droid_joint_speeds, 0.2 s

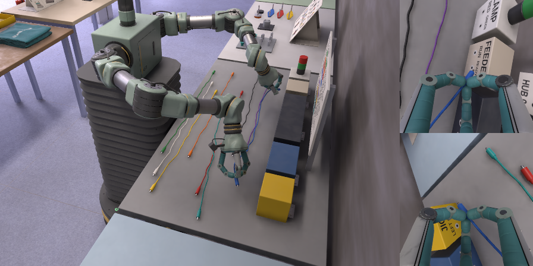R joints 101 42 -116 90 97 -104 -31, 605 -400 94, 27 -53 -80, -35 72 -60, 5, tips 0 -9 131, 10 5 132, -10 4 132. L joints 96 24 -107 86 97 -109 -30, 643 225 93, 39 45 -80, 51 62 60, 5, tips 0 9 131, 10 -4 132, -10 -5 132. Torso joints 351. Base. Camera 733 -1167 896, -25 74 -62, 95 32 1

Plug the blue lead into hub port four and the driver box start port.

[0.19, 0.13, 0.13, 0.48, -0.25, 0.02, -0.35, 1.00, 0.000, 0.000, 0.000, 0.000, 0.000, 0.000, 0.000, 0.000, 0.000, 0.18, 0.06, 0.07, 0.39, -0.14, -0.03, -0.19, 1.00, 0.000, 0.000, 0.000, -0.006, -0.005, -0.004, 0.000, 0.000, 0.000, 0.000, 0.000, 0.000, 0.00]
